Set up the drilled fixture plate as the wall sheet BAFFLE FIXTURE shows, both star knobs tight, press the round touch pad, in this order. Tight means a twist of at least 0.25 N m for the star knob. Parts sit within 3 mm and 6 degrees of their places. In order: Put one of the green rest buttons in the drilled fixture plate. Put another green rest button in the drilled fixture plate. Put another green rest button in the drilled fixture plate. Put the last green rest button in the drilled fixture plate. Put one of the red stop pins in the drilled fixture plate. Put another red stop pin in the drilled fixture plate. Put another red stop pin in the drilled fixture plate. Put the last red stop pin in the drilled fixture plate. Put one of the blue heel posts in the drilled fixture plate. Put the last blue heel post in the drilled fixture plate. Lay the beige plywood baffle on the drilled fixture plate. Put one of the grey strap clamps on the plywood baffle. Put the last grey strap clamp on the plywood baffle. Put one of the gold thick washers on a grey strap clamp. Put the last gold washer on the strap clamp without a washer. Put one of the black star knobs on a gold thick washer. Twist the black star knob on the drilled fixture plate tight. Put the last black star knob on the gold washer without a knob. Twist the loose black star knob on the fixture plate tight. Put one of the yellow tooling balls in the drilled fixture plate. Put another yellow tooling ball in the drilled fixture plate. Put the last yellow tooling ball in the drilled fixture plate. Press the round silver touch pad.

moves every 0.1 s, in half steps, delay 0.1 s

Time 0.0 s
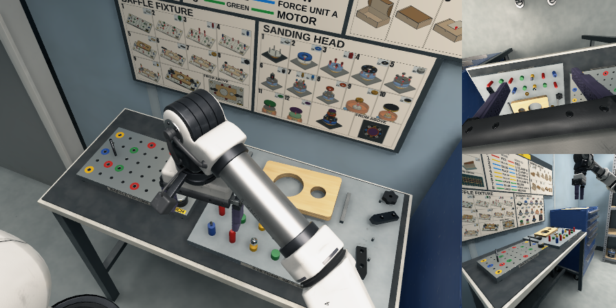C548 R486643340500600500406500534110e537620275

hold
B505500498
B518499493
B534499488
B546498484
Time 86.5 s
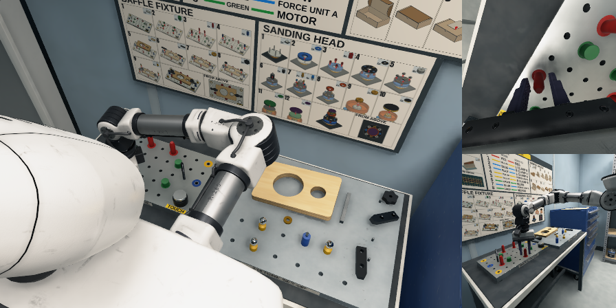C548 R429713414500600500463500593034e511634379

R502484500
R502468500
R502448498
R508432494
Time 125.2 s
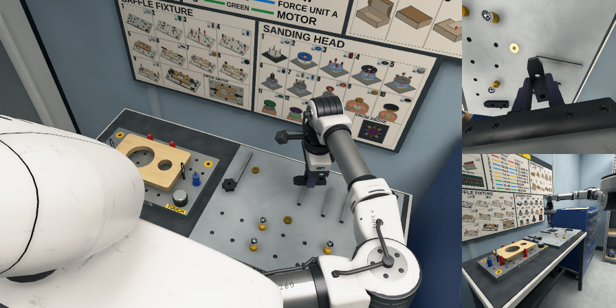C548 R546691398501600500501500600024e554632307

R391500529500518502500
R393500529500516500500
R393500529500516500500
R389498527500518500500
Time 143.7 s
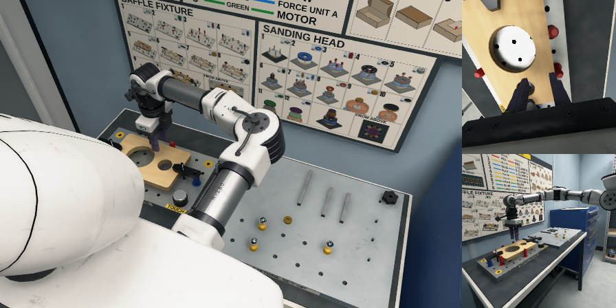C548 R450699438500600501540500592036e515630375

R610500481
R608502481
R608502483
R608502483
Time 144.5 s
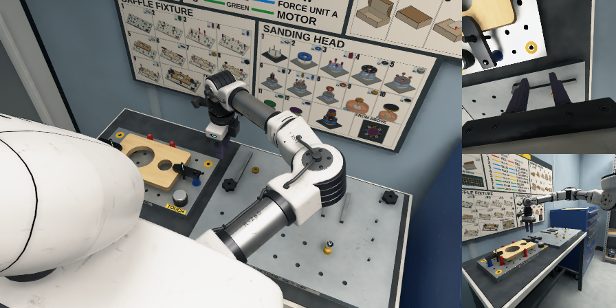C548 R496699431500600500540500592036e538630351

R582514488
R564522490
R546528495
R528532497
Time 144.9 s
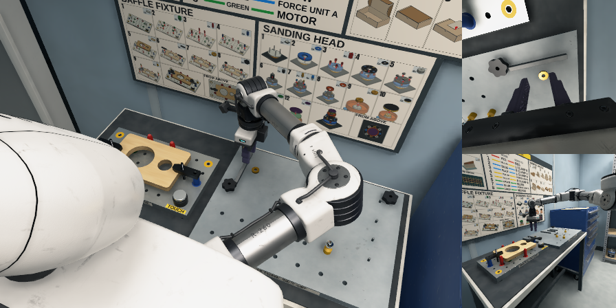C548 R513702428500600500540500592036e543632343

R512526500
R502518500
hold
hold
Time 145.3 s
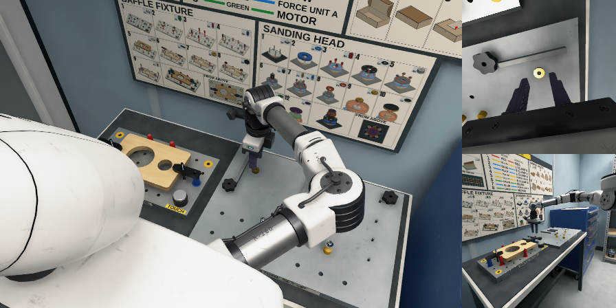C548 R517708428500600500540500592036e544635343

R500500500
hold
R502504500
R502514500
R504526500
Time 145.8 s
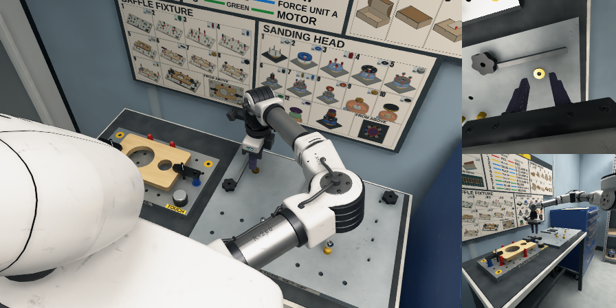C548 R517708428500600500540500592036e544635343

R502534500
R500534500
R498526500
R500518500
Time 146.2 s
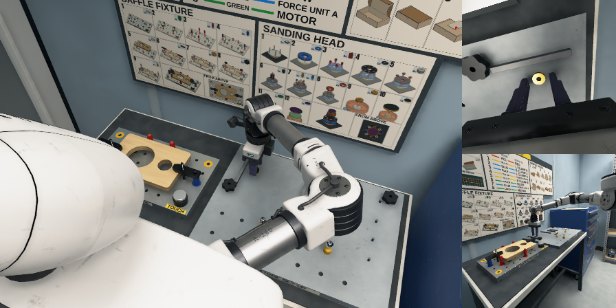C548 R517715428500600500540500592036e545638343

hold
hold
R500500500500500500473
hold
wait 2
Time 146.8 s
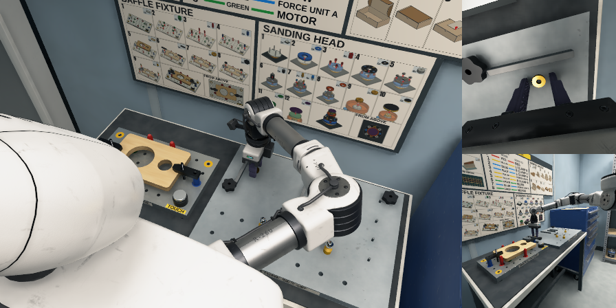C548 R517717428500600500540500592036e545639343

hold
hold
hold
R500488500
R500472502
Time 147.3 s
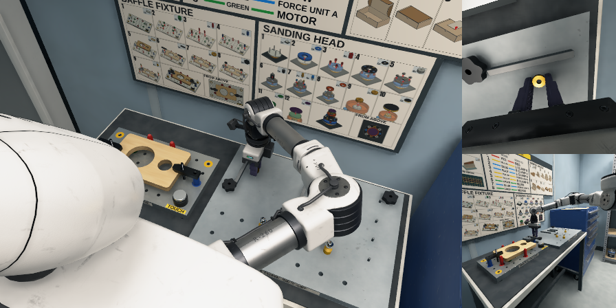C548 R517717428500600500540500592022e545639343

R498450502
R492434502
R470422505
R446420507
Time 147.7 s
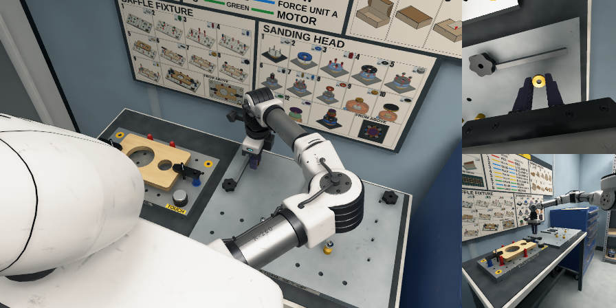C548 R517707428500600500540500592022e544634343

R422436510
R406456513
R398474515
R394486515
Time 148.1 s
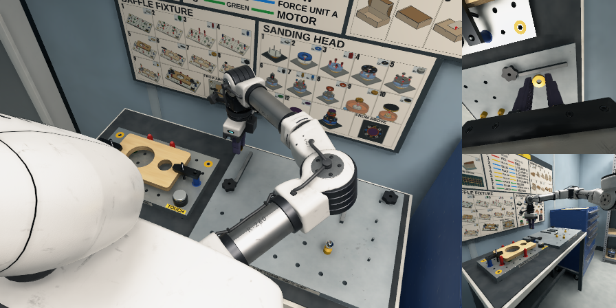C548 R502694430500600500540500592022e540627348

R392492515
R392496517
R392496517
R394498519
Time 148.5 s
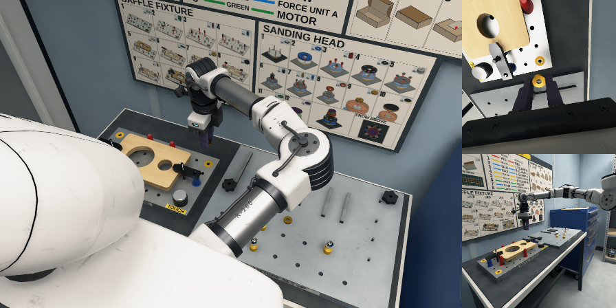C548 R480691434500600500540500592022e531625359

R394498517
R394498517
R394498515
R394500515
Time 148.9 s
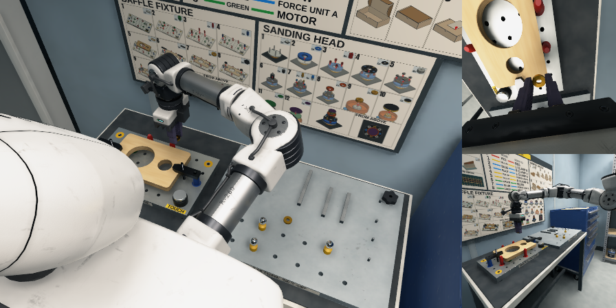C548 R457691437500600500540500592022e518625371

R392502515
R390504515
R394504513
R402502511
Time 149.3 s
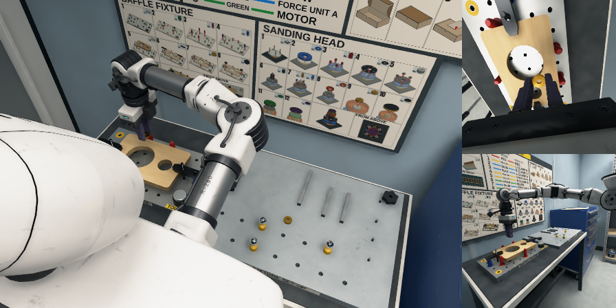C548 R435691441500600500540500592022e502626381

R414504510
R424508512
R440512510
R454516507
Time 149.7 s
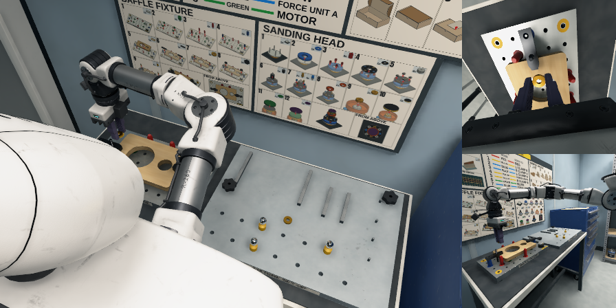C548 R416692443500600500540500592022e487628387

R474518503
R490518502
R498510500
R500504500
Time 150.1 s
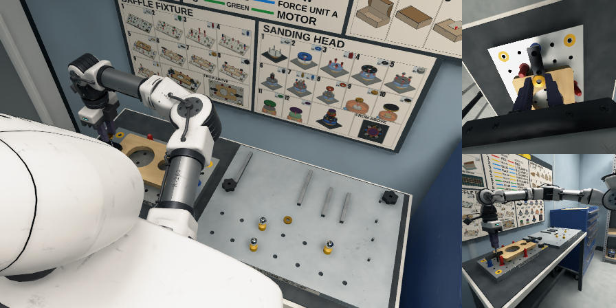C548 R410696444500600500540500592022e481631389

hold
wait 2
R500504500
R500506500
R500510500
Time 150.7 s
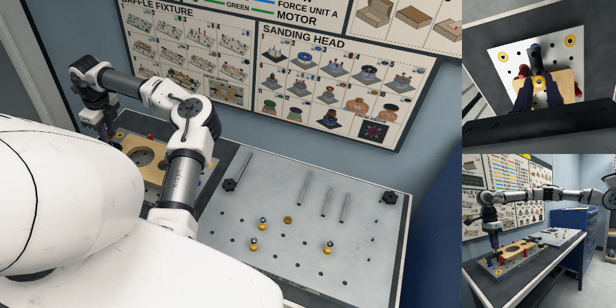C548 R410697444500600500540500592022e481631389

R500512500
R500512500
R500512500
R500512500
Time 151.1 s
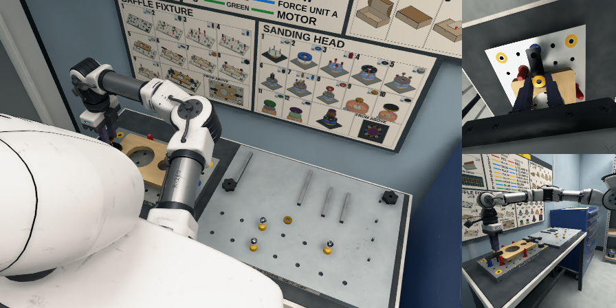C548 R410699444500600500540500592022e481632389

R500512500
R500512500
R500512500
R500512500
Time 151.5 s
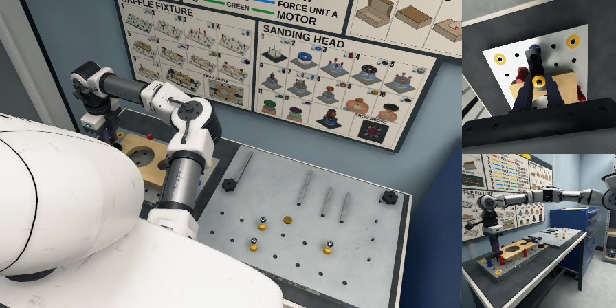C548 R410702444500600500540500592022e481633390

R500510500
R500508500
hold
hold
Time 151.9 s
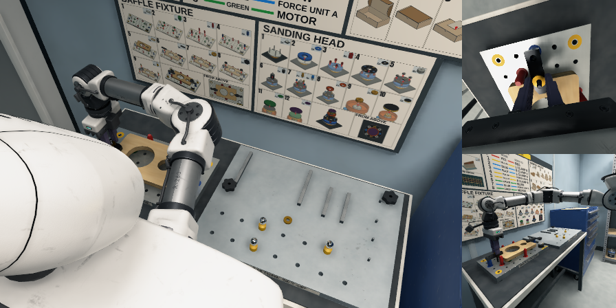C548 R410704444500600500540500592022e481634390

hold
R500500500500500500515
R500500500500500500512
hold
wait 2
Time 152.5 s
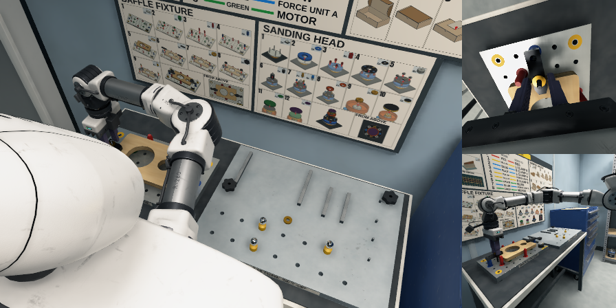C548 R410704444500600500540500592037e481634390

hold
R500492500
R502478500
R514466496
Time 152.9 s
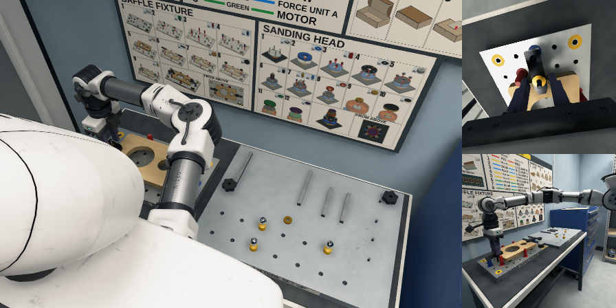C548 R410703444500600500540500592034e481634390

R534460485
R557462472
R579472460
R593482453498500500505
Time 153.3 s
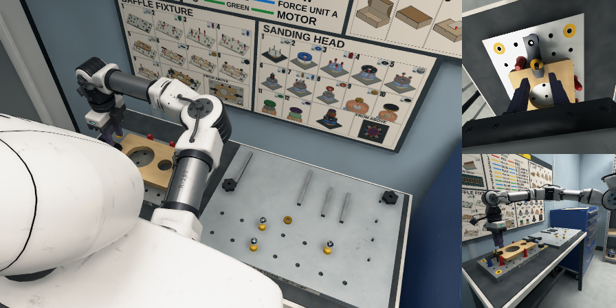C548 R414697442500600500540500592034e489629387

R599492451
R601496451
R603496453
R605498453500500500497
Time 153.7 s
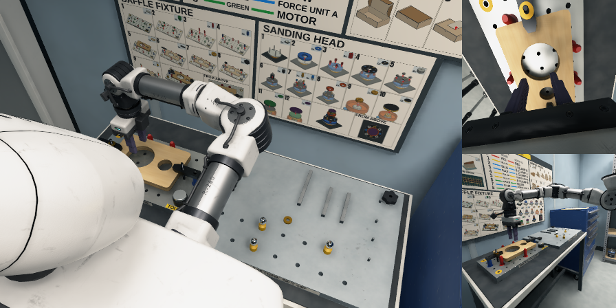C548 R436693431500600500540500592039e509625378

R603500453
R601500453
R603502453
R603504453
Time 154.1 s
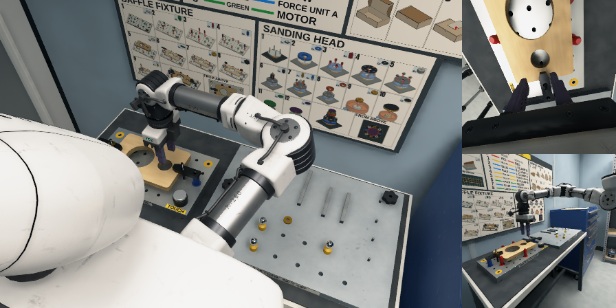C548 R457693421500600501540499592039e527623363

R601504453
R599502453e556506416
R599502455
R597500455
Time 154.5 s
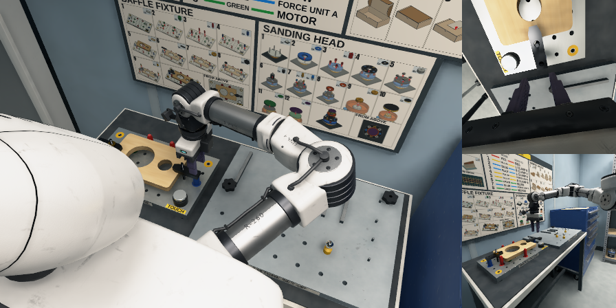C548 R479693411500600501540499592036e540623345

R597498455
R597498453
R599498453
R601500453
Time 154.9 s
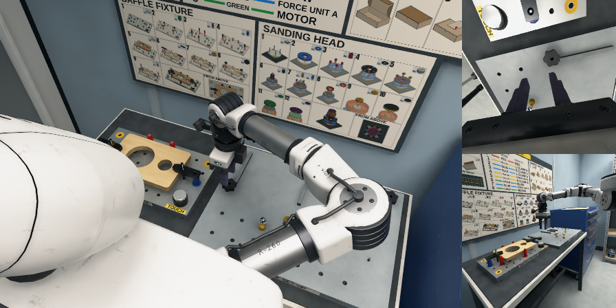C548 R499693402500600501540500592036e549624326

R603504453
R599510455
R593520457
R581528462
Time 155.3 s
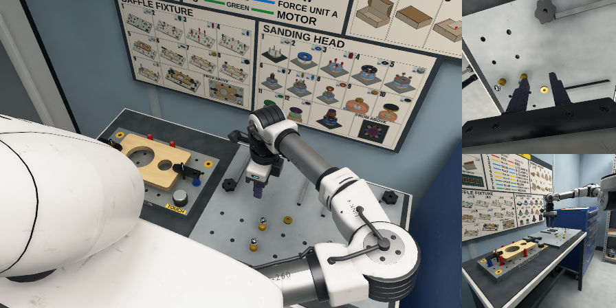C548 R520694392500600501540500592036e552626307

R565536468
R547542479
R528544489
R514540496
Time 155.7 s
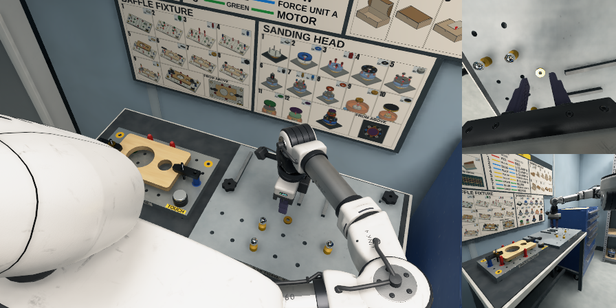C548 R534701385500600500540500592036e553630297

R504530498
R502518498
R500506500
hold
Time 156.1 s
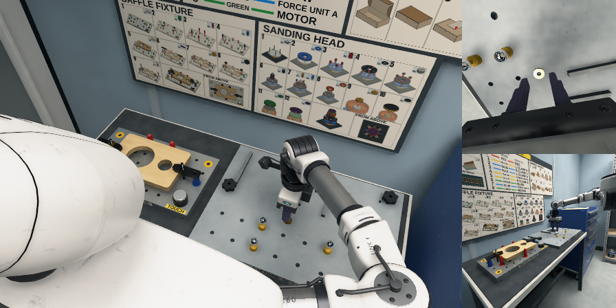C548 R536708384500600500540500592036e554633297

hold
hold
R502512498
R502524498
R502532498
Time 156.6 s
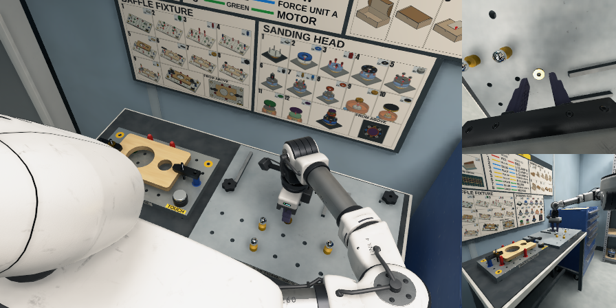C548 R536710384500600500540500592036e554634297

R500534500
R500528500
R500520500
hold
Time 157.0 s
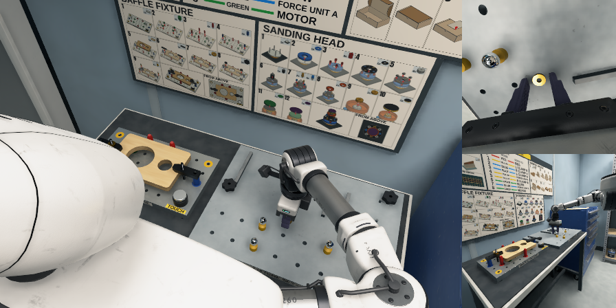C548 R537716384500600500540500592036e554637297

hold
R500500500
R500500500500500500473
hold
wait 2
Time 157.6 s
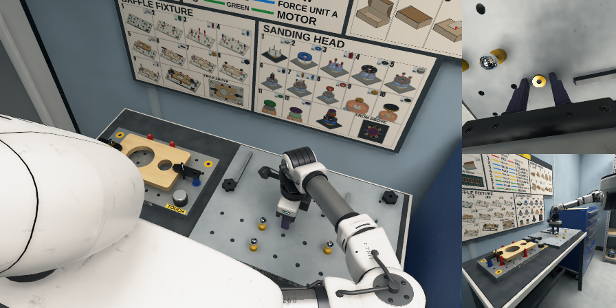C548 R536716384500600500540500592031e555638297

hold
hold
R500492500
R500478500
R498456500
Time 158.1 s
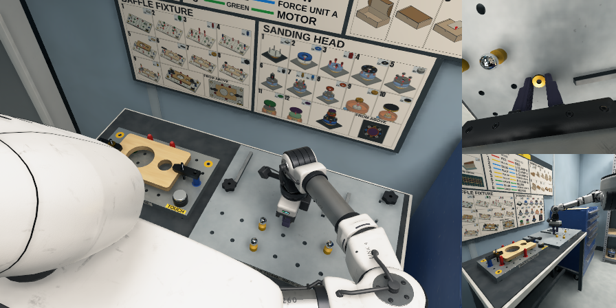C548 R536716384500600500540500592022e554637297

R494434502
R476422511
R451420523
R427432536
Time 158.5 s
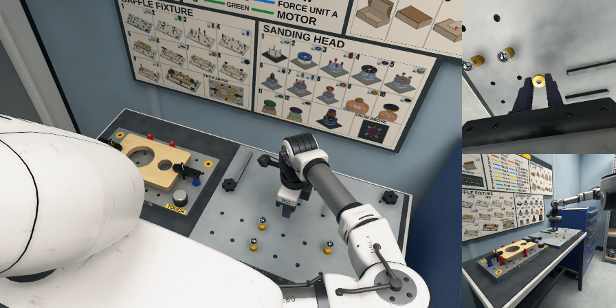C548 R534704385500600500540500591022e554631297

R413452544
R405470549
R401484549
R399492549
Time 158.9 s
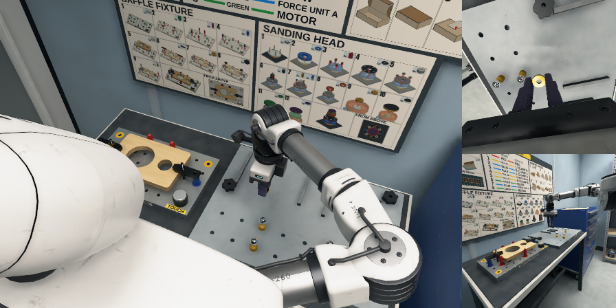C548 R517693394500600500540500591022e552624310

R399498551
R399500551
R401500551
R403500551
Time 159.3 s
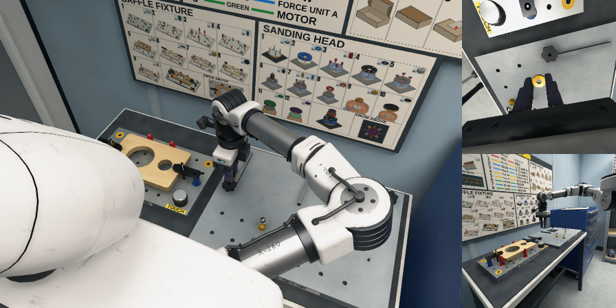C548 R496692404500600500540500591022e547622330

R405502549
R411504544
R419506538
R433510532
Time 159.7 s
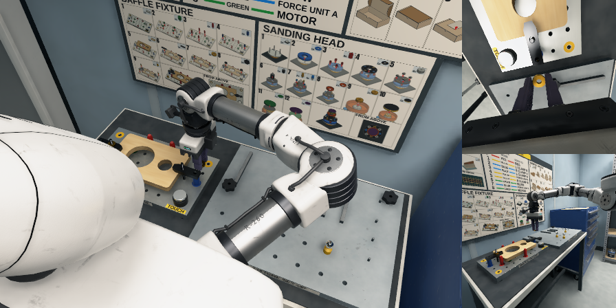C548 R477692414500600500540500591022e538622349

R449514525
R466518519500500500500
R484520508
R496514502
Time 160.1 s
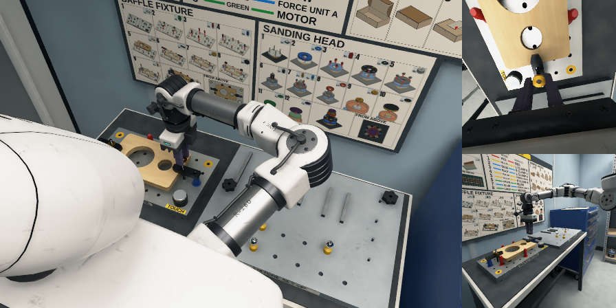C548 R465695420500600500540500592022e531624359

R500506500
hold
hold
R500502498
R500504498
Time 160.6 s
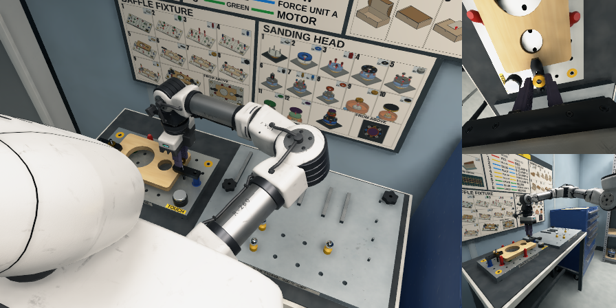C548 R465697420500600500540500592022e530625360

R498508498
R498510500
R500512500
R500512500
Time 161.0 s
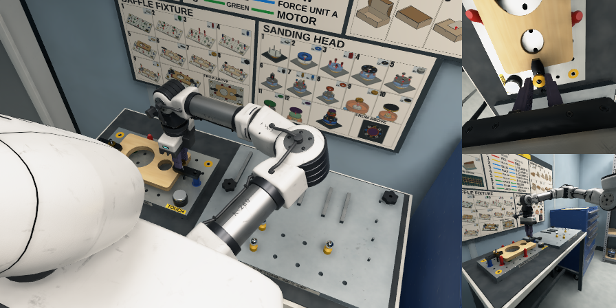C548 R464698420500600500540500592022e530625360

R500512500
R500512500
R500512500
R500512500
